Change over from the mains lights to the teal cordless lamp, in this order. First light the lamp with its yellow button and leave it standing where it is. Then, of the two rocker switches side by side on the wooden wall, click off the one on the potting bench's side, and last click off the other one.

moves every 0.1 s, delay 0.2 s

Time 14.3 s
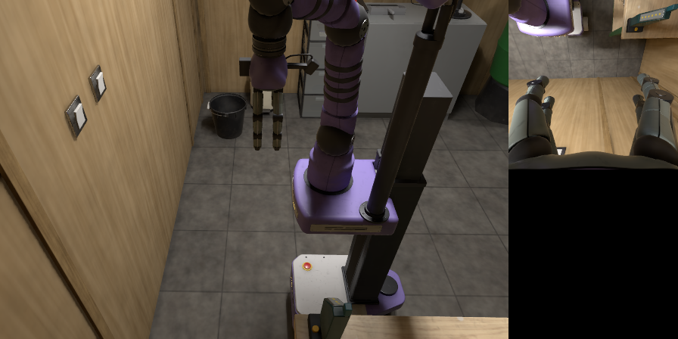C541 R511609411500600500498500400126t518426647i518574647m482574647r482426647e557582470

hold
Rt500508503i500496502m500496502r500504502
Rt500537510i500481507m500481507r500519507
Rt500569507i500458510m500458510r500542510
Rt500592490i500446508m500446508r500554508
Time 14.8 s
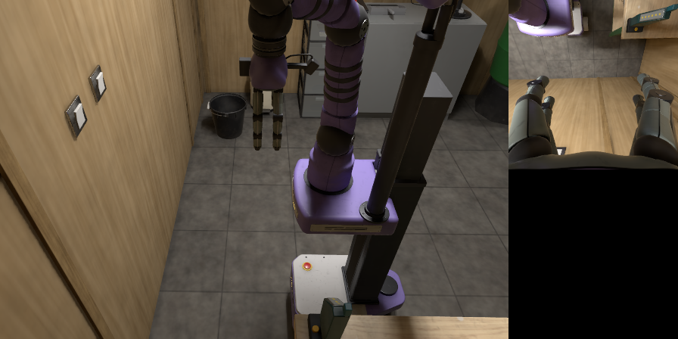C541 R511609411500600500498500400126t518427647i518573647m482573647r482427647e557582470

Rt500580476i500450502m500450502r500550502
Rt500548478i500468499m500468499r500532499
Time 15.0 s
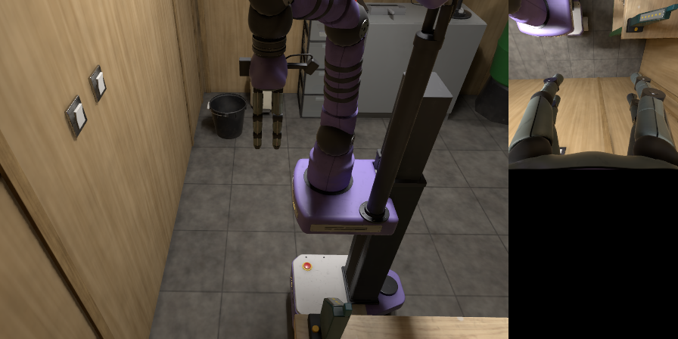C541 R511609411500600500498500400084t518459656i518558653m482558653r482442653e557582470

Ri500491499m500491499r500509499
Rt499516489i500489499m500497499r500503499
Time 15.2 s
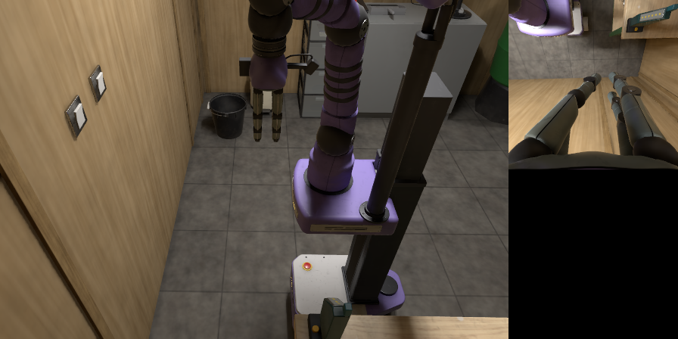C541 R511609411500600500498500400000t518517647i518527657m482525657r482475657e557582470

Rt495506496i500472488m500493492r500507492
Rt487491501i500470472m500493474r500507474
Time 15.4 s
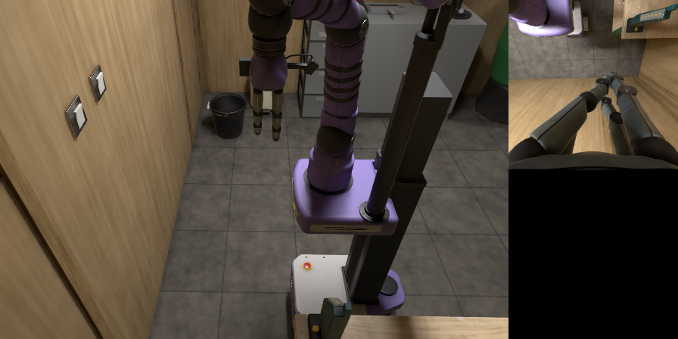C541 R511609411500600500498500400000t518522644i518531658m482512656r482488656e557582470

Rt486484502i500478456m500496458r500504458
Rt488483502i500484458m500505461r500495461
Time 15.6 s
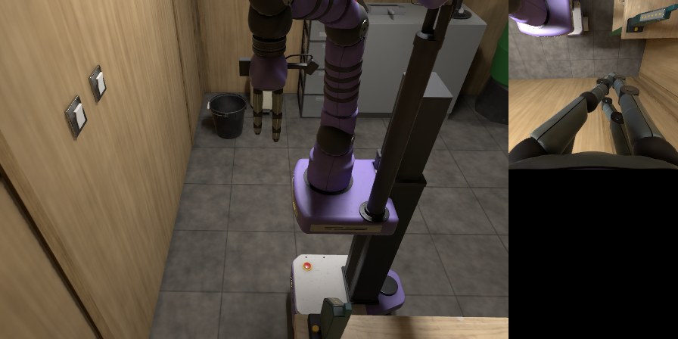C541 R511609411500600500498500400000t518523644i518532658m482512656r482488656e557582470

Rt494486502i500495471m500505474r500495474
Rt497494500m500503492r500497492
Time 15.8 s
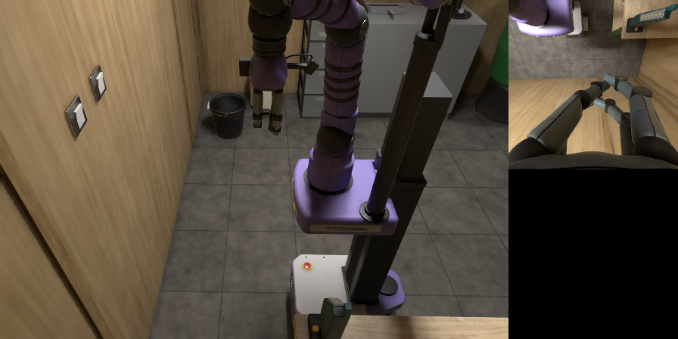C541 R511609411500600500498500400000t506515645i518515641m482506635r482494635e557582470

Rt498496500i500503497m500502496r500498496
Ri500502496
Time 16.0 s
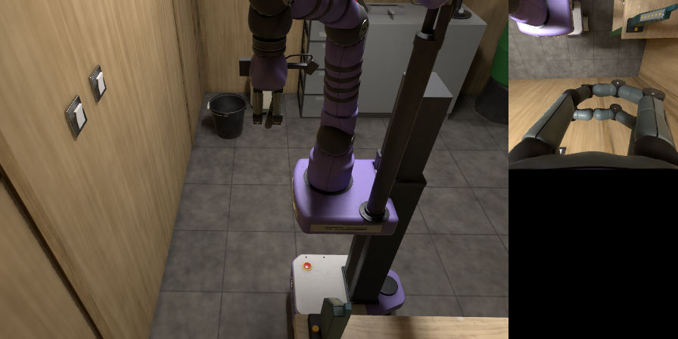C541 R511609411500600500498500400000t502504647i518509614m482509612r482491612e557582470

R500505496500500499500i500501496
R500513490500500496500
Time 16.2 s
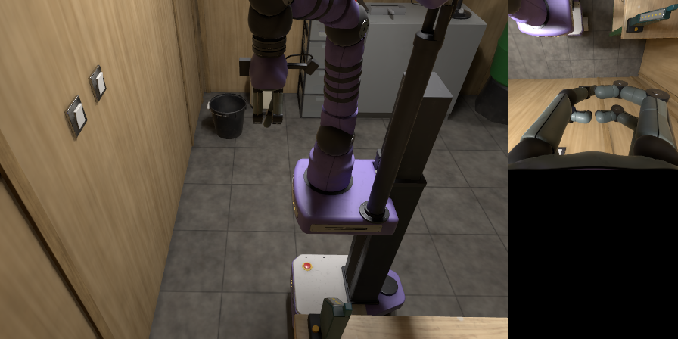C541 R511609411500600500498500400000t501502646i518510612m482510611r482490611e557582470

R499523482500500493500
R499532475500500491500
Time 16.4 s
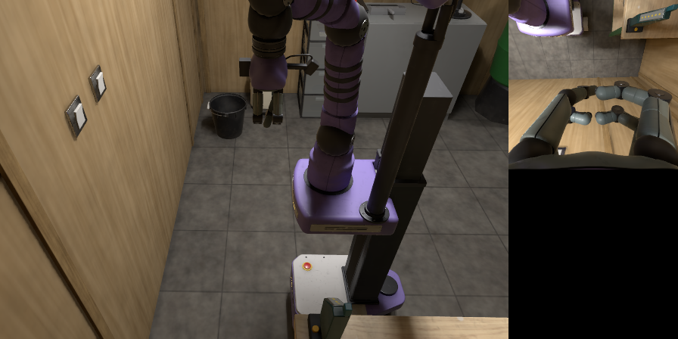C541 R511610410500600500498500400000t501501647i518511609m482511608r482489608e557582469

R500538471500500490500
R501540470500500489500
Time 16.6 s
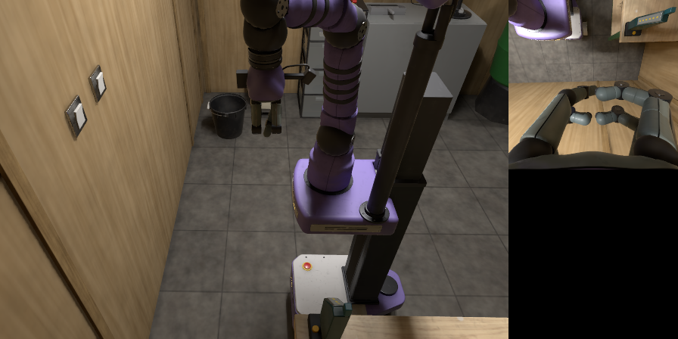C541 R511615407505600500498500400000t501501647i518511608m482511608r482489608e556583467

R501540471499500488500
R501540471499500488500
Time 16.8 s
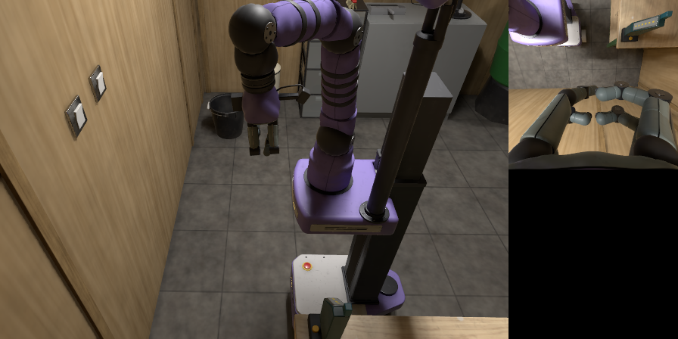C541 R511623400513599500498500400000t501501647i518511608m482511608r482489608e553584462

R502540471500500489500
R502541470500501489500
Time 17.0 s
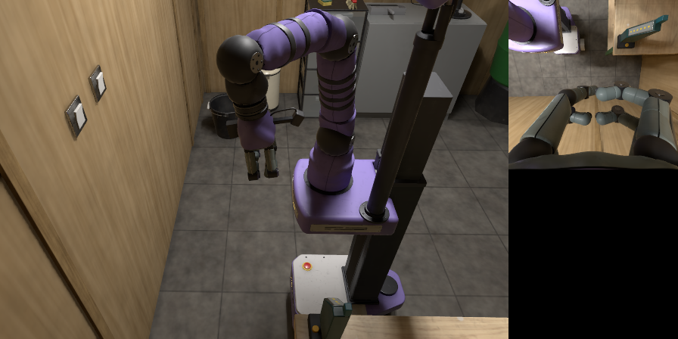C541 R511632394522598500498500400000t501501647i518511608m482511608r482489608e549586457

R503541470499501489500
R503541471499500489500
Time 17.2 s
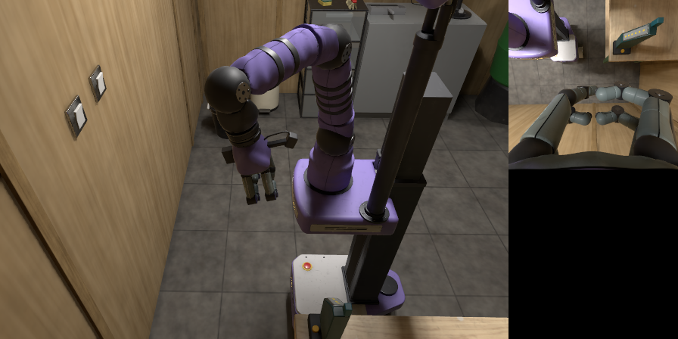C541 R511641387530595500498500400000t501501647i518511608m482511608r482489608e545589451

R505541472500500489500
R505542472500500489500e483524471
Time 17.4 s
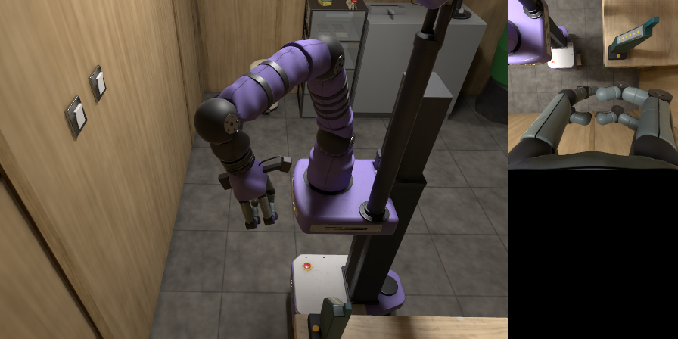C541 R512650380539592499497500400000t501501647i518511608m482511608r482489608e540593445

R506542473499500489500e484526472
R508542474499501489500
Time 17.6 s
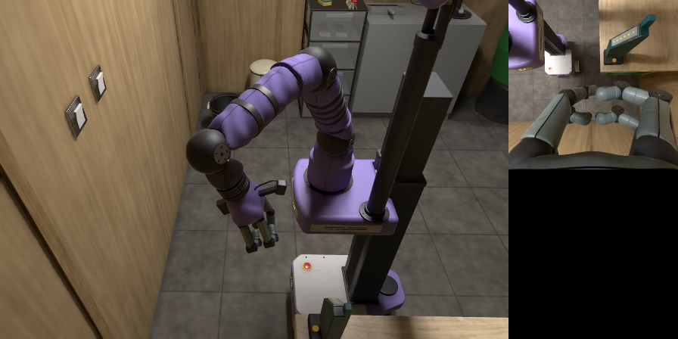C541 R513659374546589499498500400000t501501647i518511608m482511608r482489608e536598439

R509542475500501489500
R510543476500500489500
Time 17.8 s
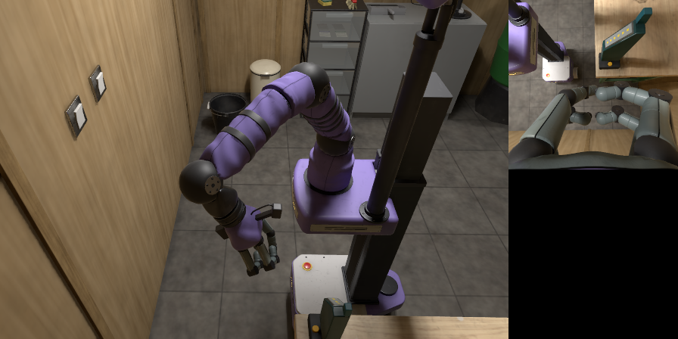C541 R515669368554584499498500400000t501501647i518511608m482511608r482489608e532603433

R512543477499500490500
R514541479499501491500
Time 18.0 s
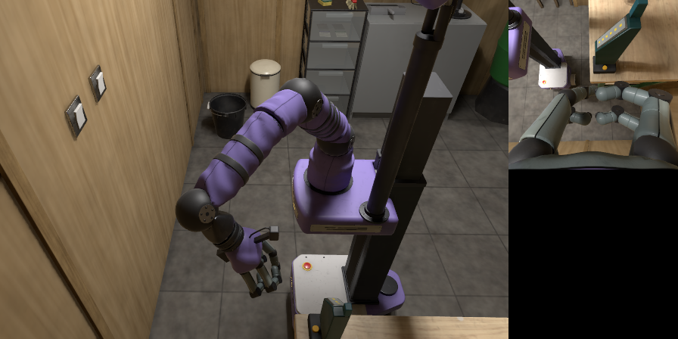C541 R517678362561579499497501400000t501501647i518511608m482511608r482489608e528610427

R514534483
R511526489500500498500
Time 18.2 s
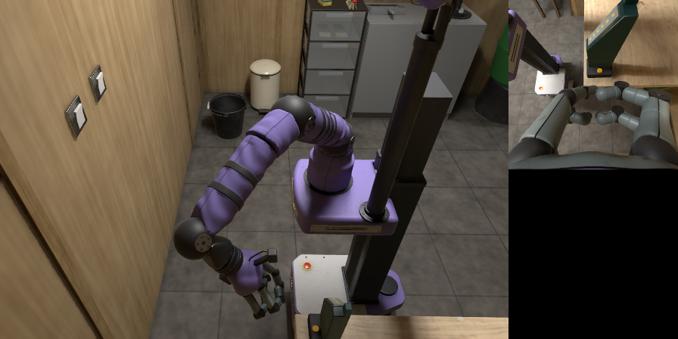C541 R519688357567574499498500400000t501501647i518511608m482511608r482489608e524618422

R508514494
R503505498
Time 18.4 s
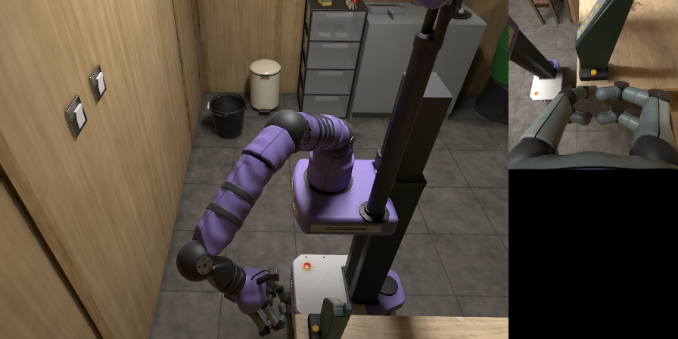C541 R522696353570571498497500400000t501501647i518511608m482511608r482489608e522623419

hold
hold
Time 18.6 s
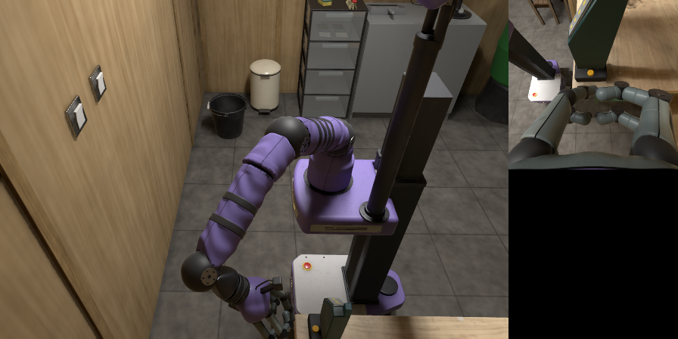C541 R524699351571571499497500400000t501501647i518511608m482511608r482489608e522625417

R501500500
R508503502
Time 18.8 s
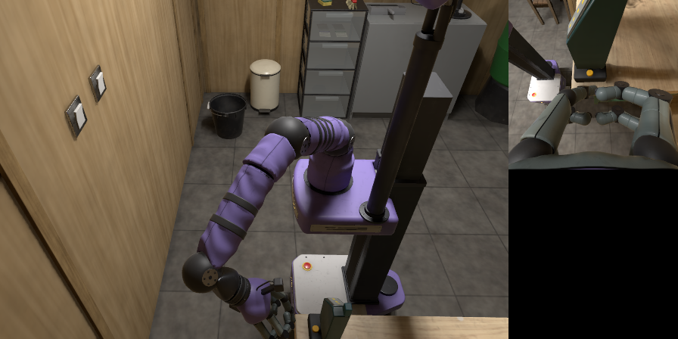C541 R524699351571571498497500400000t501501647i518511608m482511608r482489608e522625417

R517507503
R525511503e514490499
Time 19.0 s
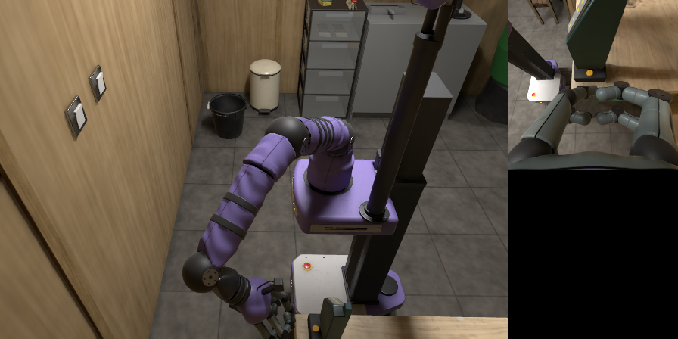C541 R524699351571571498497500400000t501501647i518511608m482511608r482489608e522625417

R528514503
R524515503
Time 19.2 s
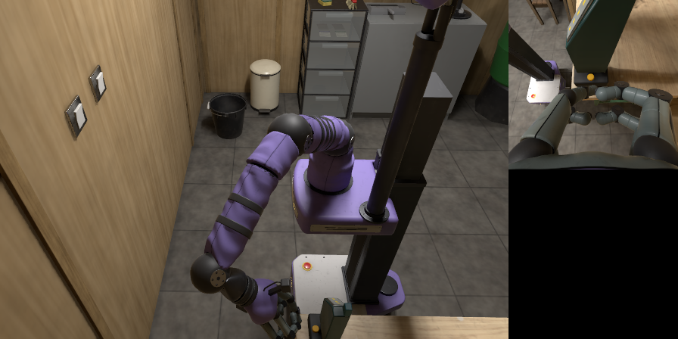C541 R529702352571571498497500400000t501501647i518511608m482511608r482489608e524623418

R516514503
R508512502
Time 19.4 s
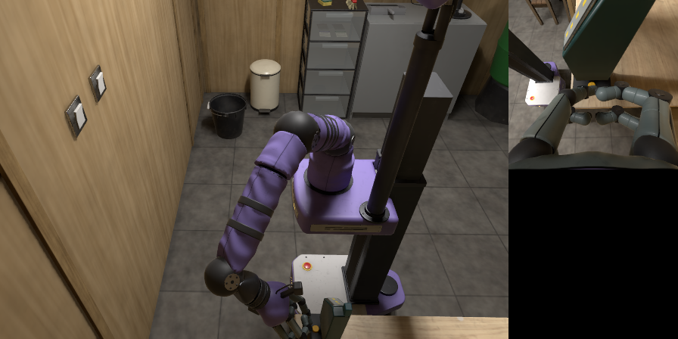C541 R534704352571571498497500400000t501501647i518511608m482511608r482489608e527621417

R504511500
R501510500
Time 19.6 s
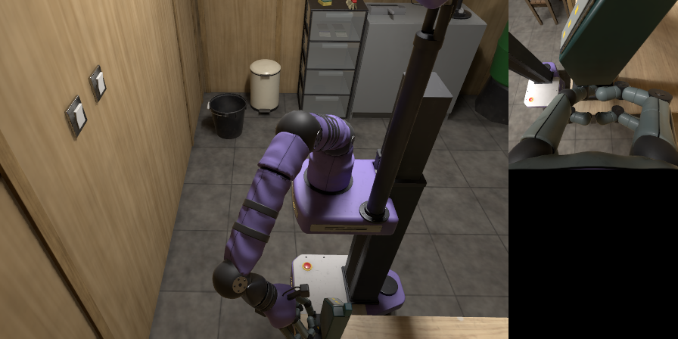C541 R538708353571571498497500400000t501501647i518511608m482511608r482489608e528621417

R500508500
R500505500
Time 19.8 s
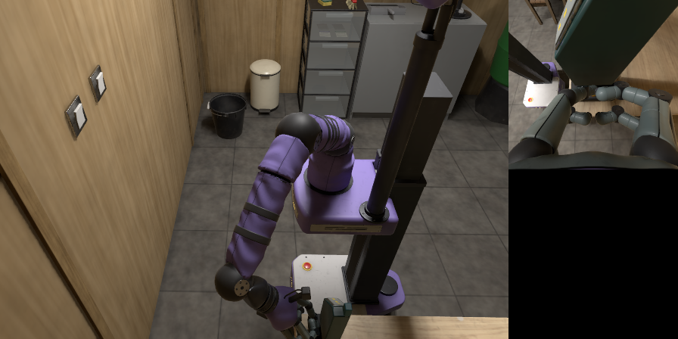C541 R539711353571571498497500400000t501501647i518511608m482511608r482489608e528622416

Rt499499500
hold
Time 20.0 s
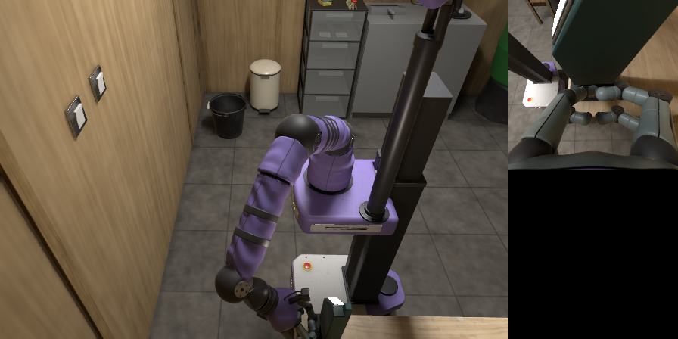C541 R539711353571571498497500400000t501501647i518511608m482511608r482489608e528623416

hold
R495494501t498499500
R487484503500500501500
R476474508500500506500
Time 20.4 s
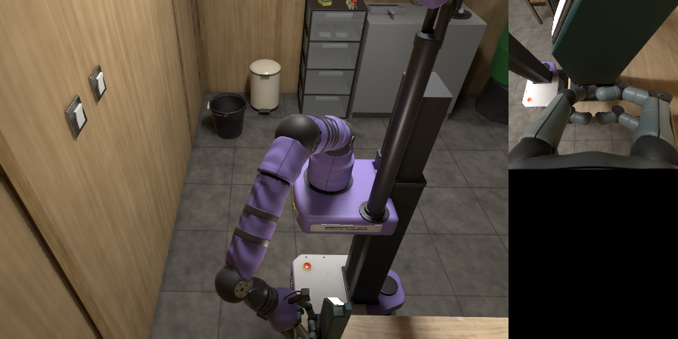C541 R539712353571571498497500400000t501501647i518511608m482511608r482489608e528623416

R467469513500500511500
R464468518500500513500t501499500
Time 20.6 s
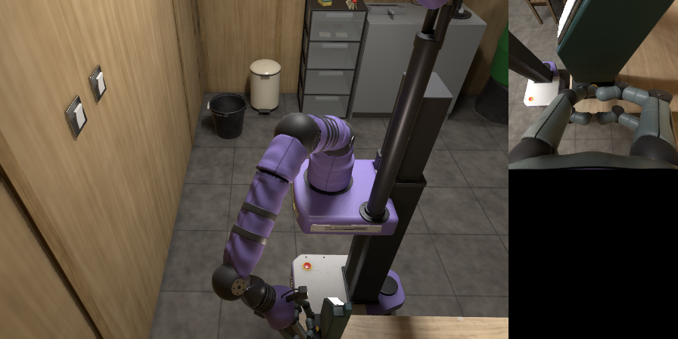C541 R536709353570571498497500400000t500500647i518511608m482511608r482489608e527621417

R463469522500500514500
R464470524500500514500t501500500e511476519
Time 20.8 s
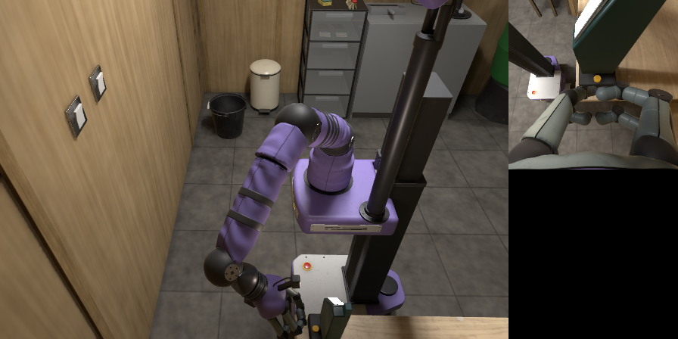C541 R529702356564577498497500400000t499500647i518511608m482511608r482489608e528617420

R464471526500500514500t500501500
R465472528501500514500
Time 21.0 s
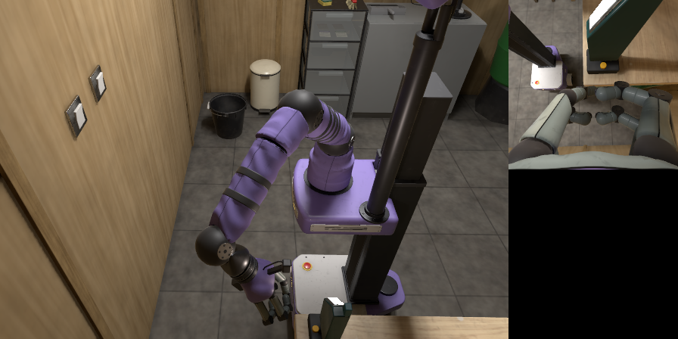C541 R521695361556583498497500400000t500499647i518511608m482511608r482489608e530611425

R465472529501500514500
R466473530501500514500
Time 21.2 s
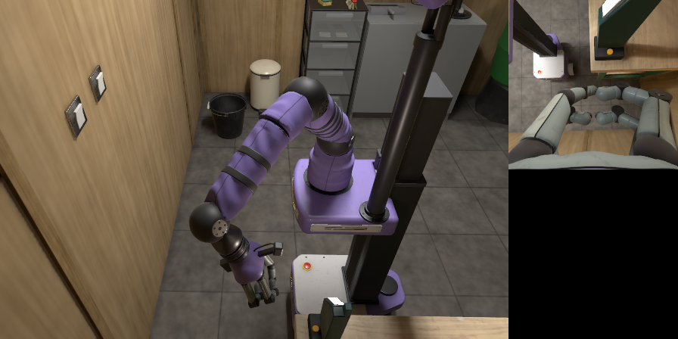C541 R514691366549587498497499400000t500499647i518511608m482511608r482489608e532606429

R467473531501500514500
R467474532500500514500
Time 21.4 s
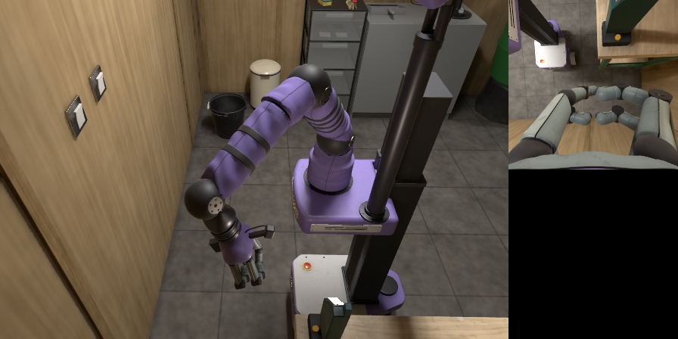C541 R504683374537593498497500400000t500500647i518511608m482511608r482489608e534601434

R467475533500500514500
R468475533501499514500
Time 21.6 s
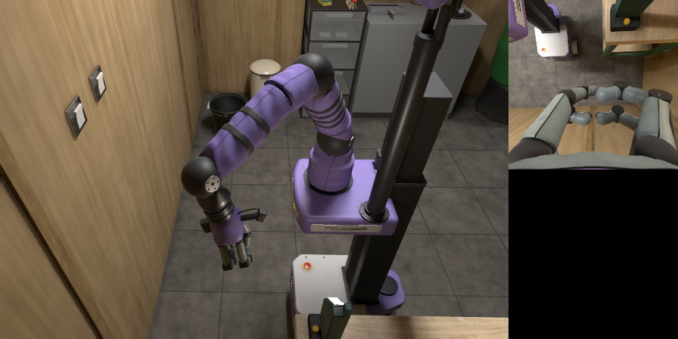C541 R497677381527596499497500400000t500500647i518511608m482511608r482489608e536597439

R468476533501500514500
R467476533500500514500
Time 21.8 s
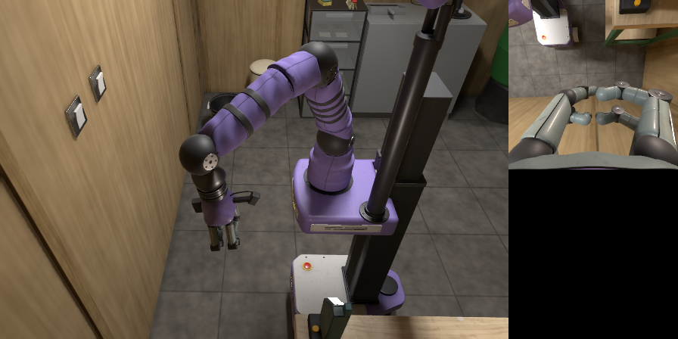C541 R489672388517599499497499400000t500500647i518511608m482511608r482489608e538594445

R467476534500500514500
R469477535501500514500
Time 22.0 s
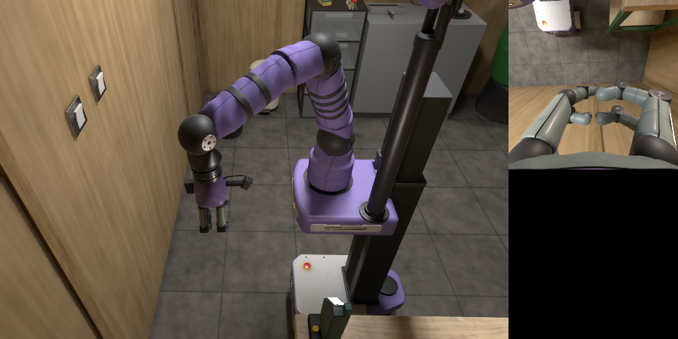C541 R482667396507600499497500400000t500500647i518511608m482511608r482489608e540591449

R469478535501500515500
R469478535500500515500
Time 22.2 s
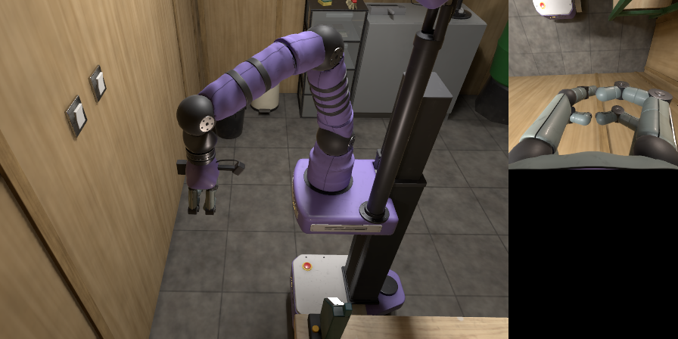C541 R474661403496600499497499400000t500500647i518511608m482511608r482489608e542589454

R469477534500500514500
R468478534501500514500
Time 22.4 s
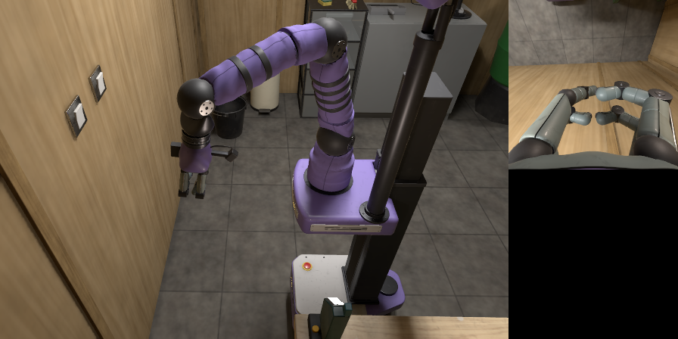C541 R467656411485599500497500400000t500500647i518511608m482511608r482489608e545586459

R467480535501500514500
R467480536500500514500
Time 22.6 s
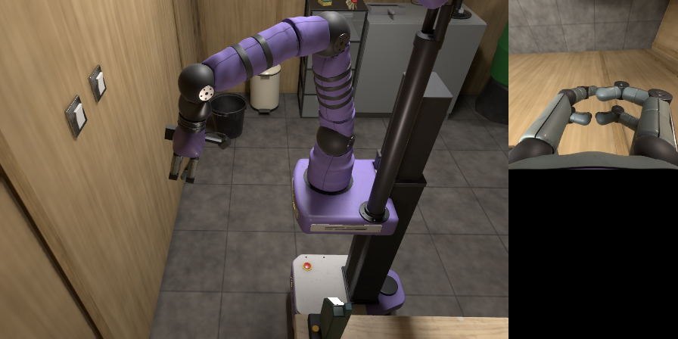C541 R460651419475597500497499400000t500500647i518511608m482511608r482489608e547585463

R467479536500500514500
R466481534500500514500
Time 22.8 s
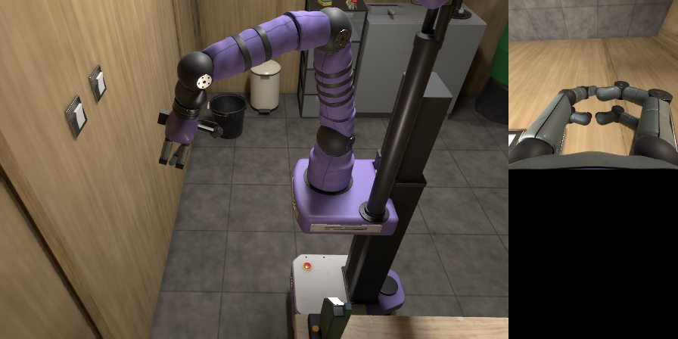C541 R455648425467594501497500400000t500500647i518511608m482511608r482489608e548584466

R465483534500500515500
R465484534500501515500
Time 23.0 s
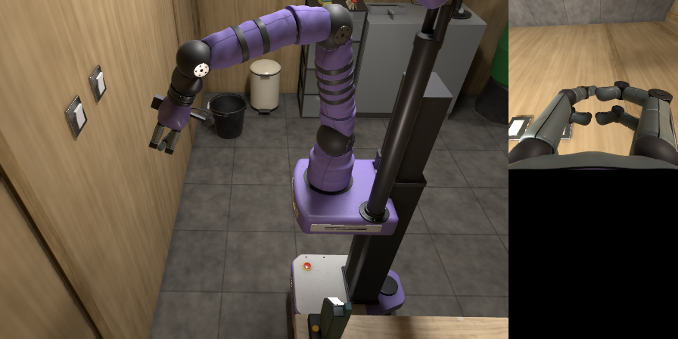C541 R445642435455589501497500400000t500500647i518511608m482511608r482489608e549583469

R464483534500501515500
R463485532500500514500
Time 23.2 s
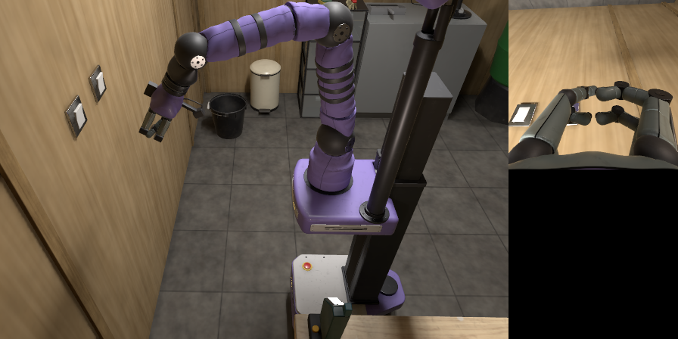C541 R439639441448585501497499400000t500500647i518511608m482511608r482489608e549583472

R462487531500500514500
R461489530501500514500e488503496
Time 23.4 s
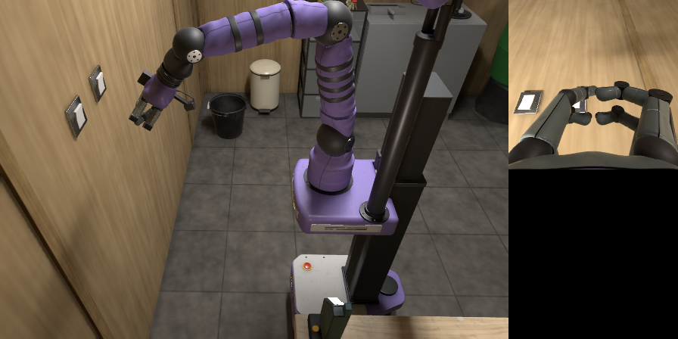C541 R429634451437577502497499400000t500500647i518511608m482511608r482489608e549583473

R461491528501500513500e484504494
R467493520500500508500e482505495
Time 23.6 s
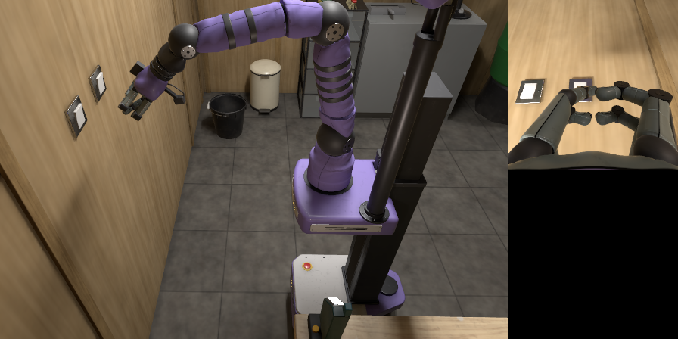C541 R421631458429571502497499400000t500500647i518511608m482511608r482489608e547583473

R476495514
R488497506
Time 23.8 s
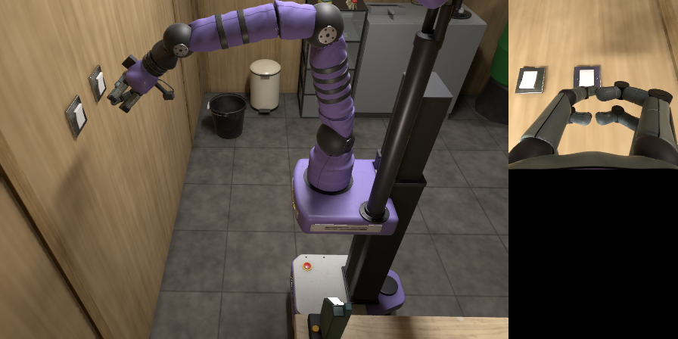C541 R412629464423564502497500400000t500500647i518511608m482511608r482489608e543584472

hold
hold
